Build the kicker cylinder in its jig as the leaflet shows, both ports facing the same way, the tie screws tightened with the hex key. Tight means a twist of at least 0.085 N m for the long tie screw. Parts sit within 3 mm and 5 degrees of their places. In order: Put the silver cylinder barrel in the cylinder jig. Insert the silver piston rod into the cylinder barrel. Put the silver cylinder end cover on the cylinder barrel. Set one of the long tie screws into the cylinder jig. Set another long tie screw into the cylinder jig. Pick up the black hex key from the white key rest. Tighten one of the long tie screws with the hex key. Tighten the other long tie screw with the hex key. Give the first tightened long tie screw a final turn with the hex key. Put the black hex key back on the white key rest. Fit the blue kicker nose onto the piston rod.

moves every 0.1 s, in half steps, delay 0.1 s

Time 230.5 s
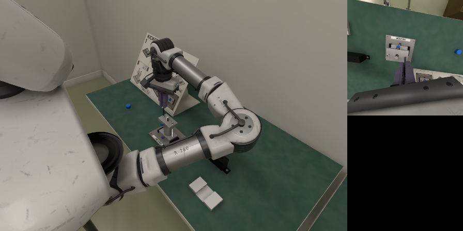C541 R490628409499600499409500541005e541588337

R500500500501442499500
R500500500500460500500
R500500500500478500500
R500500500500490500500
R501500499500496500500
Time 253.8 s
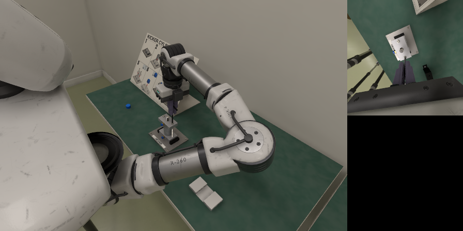C541 R500627398500600500591500542005e540580318

R499502501501606499500e500500497
R501502501500604500500e500500500
R501502501501604501500e503504500
R500500500501604499500e500498497
R500500500501604499500e500502500
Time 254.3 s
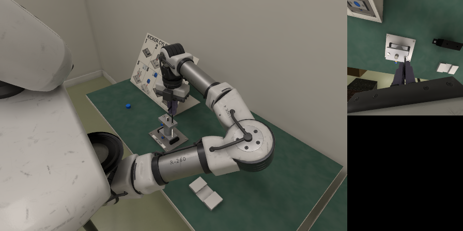C541 R500627398500600500585500447005e540580318

R500500500500604500500e500500500
R500500500500604500500e501500501
R500500500500604500500e501502501
R500500500500604500500e499496499
R500500500500602500500e490478493
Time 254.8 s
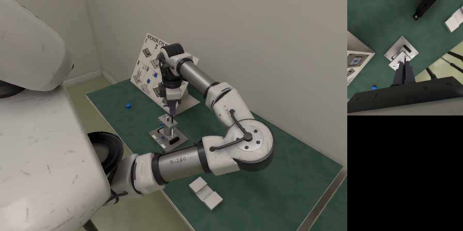C541 R500627398501600500503500400005e540580318

R500500500500588500500e497492497
R500500500500568500500e500500500
R500500500500546500500
R500500500500528500500
R500500500500514500500
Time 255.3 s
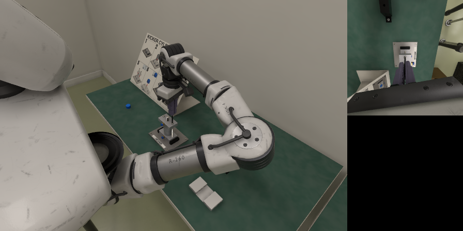C541 R500627398500600499436499423005e539577318

hold
hold
R500496500
R500492500
R500490500
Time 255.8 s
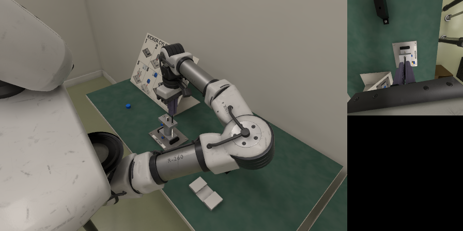C541 R500627398500600499431499428005e538576317

R499492499501498499500
R500496500501494499500
R501498501500484500500
R501500501499462501500
R500500500500438500500e517538514
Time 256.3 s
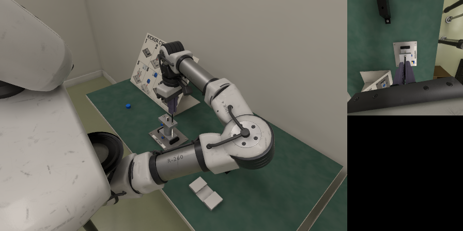C541 R500625398501600500435500424005e538576317

R500500500500418500500
R501500501500404500500
R501500501500398500500e511530512
R500502500500398500500e506518506
R499500499500398500500e501506504
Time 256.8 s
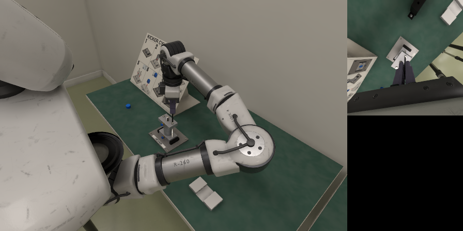C541 R500625398501600500508500400005e543586321

R499500501500398500500e503506503
R499500501500398500500e500496497
R500500500500398500500e500500497
R500500500500398500500e500498494
R499500501500398500500e504508499
